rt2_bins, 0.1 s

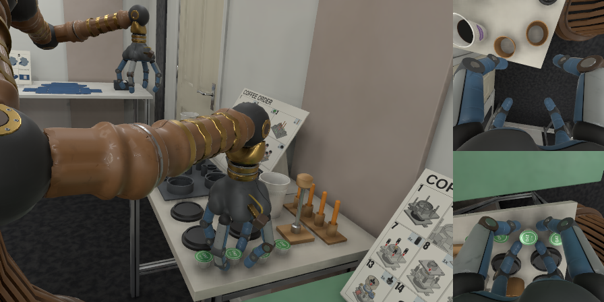R 512 -453 22, 0 0 -100, -61 79 0, 52, tips 0 -36 179, 36 0 179, 0 35 179, -35 0 179. L 483 479 217, 0 0 -100, -51 -86 0, 129, tips 0 79 179, 70 0 179, 0 -70 179, -70 0 179. Base. Camera 222 -972 453, 41 85 -33, 91 -41 9

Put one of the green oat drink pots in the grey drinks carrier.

0 128 128 128 128 128 128 208 128 132 128 124 128 128 128 124 128 132 128 128 128 128 128 128 128 128 110 128 126 128 126 128 128 128 130 128 130 128 128 128 128 128
